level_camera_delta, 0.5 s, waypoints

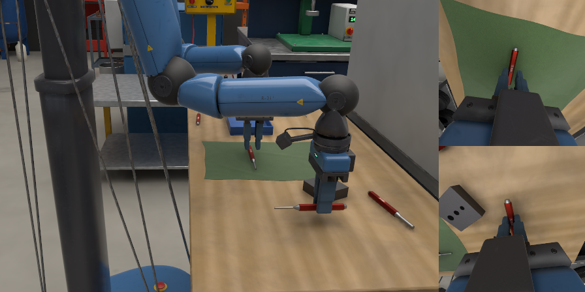R 216 426 734, 0 100 0, 7 0 -100, 13. L 98 424 1039, 1 100 0, 100 -1 5, 18. Base. Camera 460, 1 38 92, 100 -2 0

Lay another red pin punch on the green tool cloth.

R442470585500450501487 L543468594500500500518 B500500500
